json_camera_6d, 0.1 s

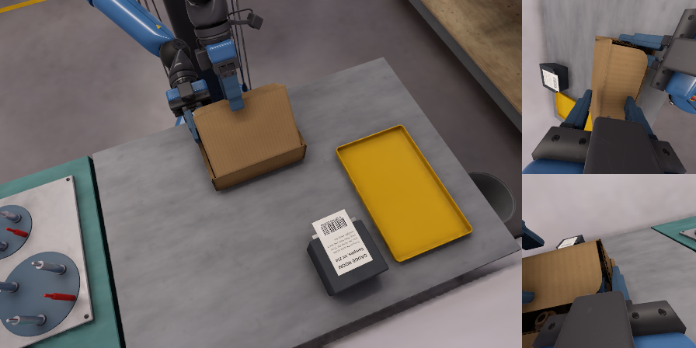R -136 -89 731, 33 91 -23, -94 32 -6, 14. L -60 -163 688, 21 78 59, -28 -53 80, 60. Base. Camera 724, -4 -41 -91
{"right": {"position": [-0.136, -0.089, 0.731], "rotation": [-0.017, -0.243, -0.970, -0.944, 0.325, -0.065], "gripper": 0.014}, "left": {"position": [-0.060, -0.163, 0.688], "rotation": [-0.936, 0.336, -0.108, -0.283, -0.531, 0.798], "gripper": 0.060}, "base": [0.000, 0.000, 0.000]}

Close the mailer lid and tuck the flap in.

{"right": {"position": [-0.136, -0.090, 0.733], "rotation": [-0.016, -0.244, -0.970, -0.944, 0.324, -0.066], "gripper": 0.021}, "left": {"position": [-0.060, -0.162, 0.688], "rotation": [-0.935, 0.336, -0.111, -0.285, -0.529, 0.799], "gripper": 0.060}, "base": [0.000, 0.000, 0.000]}
